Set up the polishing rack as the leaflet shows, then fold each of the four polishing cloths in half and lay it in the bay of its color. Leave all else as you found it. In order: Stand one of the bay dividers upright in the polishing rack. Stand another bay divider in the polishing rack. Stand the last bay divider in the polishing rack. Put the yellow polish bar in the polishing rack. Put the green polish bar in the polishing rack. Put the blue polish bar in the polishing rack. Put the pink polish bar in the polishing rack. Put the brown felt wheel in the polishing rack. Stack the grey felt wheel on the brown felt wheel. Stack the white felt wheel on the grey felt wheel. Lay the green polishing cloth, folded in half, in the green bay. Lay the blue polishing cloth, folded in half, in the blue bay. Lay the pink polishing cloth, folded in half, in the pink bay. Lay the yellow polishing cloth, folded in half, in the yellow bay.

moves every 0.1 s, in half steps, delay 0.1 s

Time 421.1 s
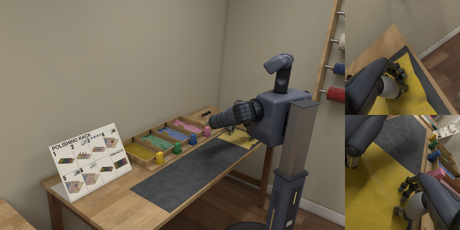C522 R620749781500600500435500424020t515523624i524571625m506547624r490541566l479540559e687686747 L653749754501600501435501424006t515461624i524433625m506447626r490460566l479461559e574688688

R500490500t502520493i499489497m499491496r500500497l501500497 L499486499t500496500
Rt501512496i500493499m499492497r500500497 Lt500495500
R500502500t497487508i502505504m501509507r500500503l500499503 L500504500t500496500
Rt497488507i501504503m502513506 Lt500496500
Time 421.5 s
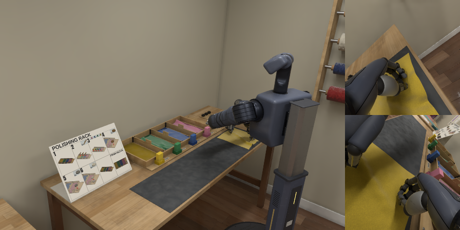C522 R621747781500600500435500424000t518548618i523557623m505537619r490540562l479540556e688686748 L653747753500600501435501424002t515456625i524432625m506446625r490460566l479461559e573687688

Rt497492506i501501502 Lt501490495i499505499m499506497r500500499l500500499
Rt497499502i500496500 Lt502479489i499513497m499514494r500500497l500500498
Rt498503500 Lt504472483i498517495m498518491l501500497
R500500497t499493500i500503500m500513501 L498500496t502478488i499511497m499514493
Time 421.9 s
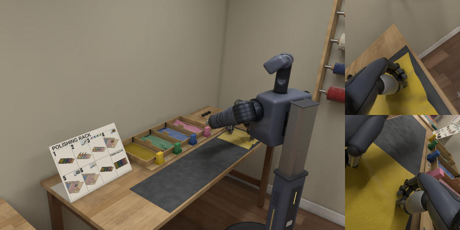C522 R621748781500600500435500424000t515539624i524558625m507550625r490540566l479539560e688686748 L653748753500600500435500424000t518448622i523438624m507449624r490460564l479461558e573687688

Rt500483500i500513500m500517500 L495500493t499498497i499501499m499499498r500500501l501500500
Rt500477500i500519500m499524500 L491500492t497525504i500490501m501478504r500500502l500500502
Rt500483500i500515500m500518500 L491498492t497534504i500485501m501472504
R499498499m500511500 L493498493t497533504m502473504r500500502
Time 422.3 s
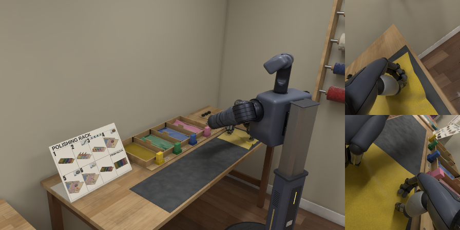C522 R621748781500600500435500424026t515526625i524569625m507566625r490540566l479539560e688686748 L652748752500600500435501424000t518448620i523436624m506451621r490460564l479461557e572688687

R500498500 L497496497t498521501m499484501l500500501
R501498501 L500496500
L500496500
R501498499
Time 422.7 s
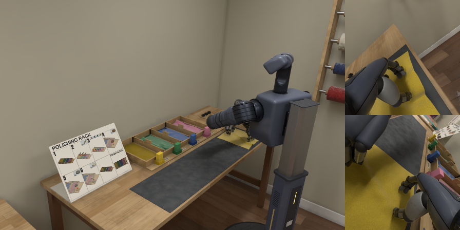C522 R621747781500600500435500424045t515516624i524577625m507577625r490540566l479539560e688686748 L651747751500600500435500424045t515483624i524423625m506423625r490460566l479461559e570687687

hold
hold
R500502500 L500502500
R500504500 L500504500
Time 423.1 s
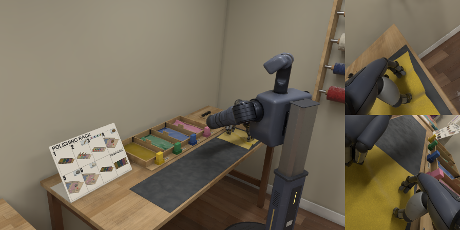C522 R621747781500600500435500424045t515516624i524577625m507577625r490540566l479539560e688686748 L651747751500600500435500424046t515484624i524423625m506423625r490460566l479461559e570687687

R499506499 L500506500
R499508499 L500508500
R500508500 L500508500
R500506500 L500506500
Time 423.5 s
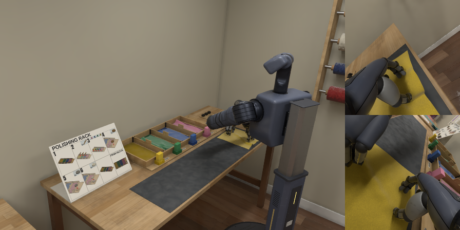C522 R621749781500600500435500424045t515516624i524577625m507577625r490540566l479539560e688687747 L651748752500600500435500424046t515484624i524423625m506423625r490460566l479461559e571688686

R500508500 L500506500
L500508500
L500510500
hold
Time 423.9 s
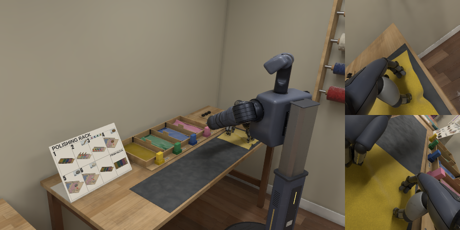C522 R621749781500600500435500424045t515516624i524577625m507577625r490540566l479539560e687687747 L651749751500600500435500424047t514484624i523423625m506423625r490460566l479461559e571688686

Lt501499500
Rm499501501
hold
Rt500506500i500496500m500496500 Lt501495500i500505500m500504500
Rm500495500
Rt500505500i500495500 L499508499m500504500
Rt500501500i500495500m500495500 Lt501499500i500505500m500504500
Rm500495500 Li500505500m500504500
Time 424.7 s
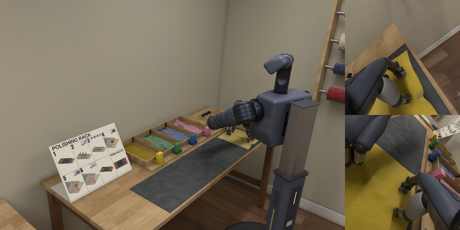C522 R621749781500600500435500424041t515517625i524574625m506573625r490540566l479539560e687687747 L651749751500600501435500424043t514484624i523425625m506426625r490460566l479461559e571688686

Ri500495500m500495500 Li500505500m500504500
Ri500494500m500495500 Li500506500m500504500
Rm500495500 Li500506499m500504500
Ri499498500m500495500 Li500502499m500504500
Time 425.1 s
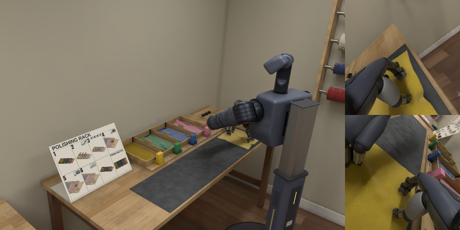C522 R620748780499600500435500424038t515516625i524572626m506567625r490540566l479539560e687687747 L651749752501600501435501424041t514485624i524426626m506432625r490460566l479461559e571689686

Rm500495500 Lm500504500
Rm500495500 Li500499500m500504500
Rm500495500 Lm500504500
Rm500495500 Lm500504500
